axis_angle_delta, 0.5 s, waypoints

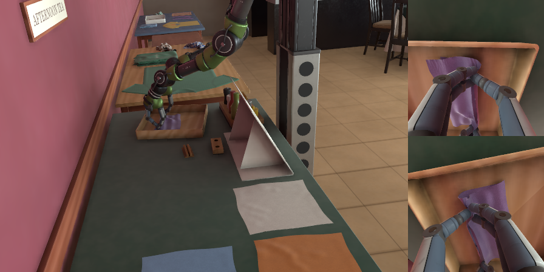R 489 -193 45, -2 0 -100, -97 26 2, 0, tips 0 -18 144, 12 -4 145, -12 -2 145. L 537 -21 46, -2 1 -100, 96 -26 -2, 0, tips 0 -1 142, 12 -6 145, -12 -6 145. Base. Camera 450 1635 743, -7 -90 -42, -99 11 -7

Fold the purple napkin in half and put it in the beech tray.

right position: 1.5 -0.4 -1.6; rotation: -0.12 -0.97 -0.22 0.1; gripper: 0.0; thumb: 0.0 1.1 -0.4; index: 0.0 -0.7 -0.4; middle: 0.0 -0.8 -0.4
left position: 1.6 -0.3 -1.7; rotation: -0.49 -0.85 0.19 0.1; gripper: 0.1; thumb: 0.0 -0.8 -0.4; index: 0.0 0.9 -0.4; middle: 0.0 0.8 -0.3
